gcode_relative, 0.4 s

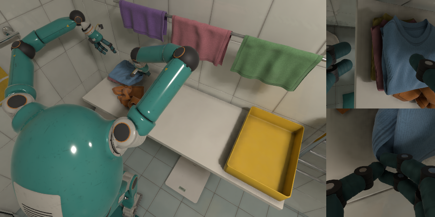R 565 -105 936, 46 15 -87, 29 91 31, 0, tips 0 -5 143, 12 8 145, -12 4 144. L 621 121 1010, 20 -40 -90, -27 -90 34, 70, tips 0 44 146, 12 -43 147, -12 -43 147. Base. Camera -203 -448 1667, 58 17 -79, 26 -97 -2

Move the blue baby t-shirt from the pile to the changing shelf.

T1 G91 G1 X-9.9 Y7.7 Z32.7 A-0.6 B-2.1 C-0.8 S0.0
T2 G91 G1 X0.0 Y0.0 Z0.0 A0.0 B0.0 C0.0 S70.3
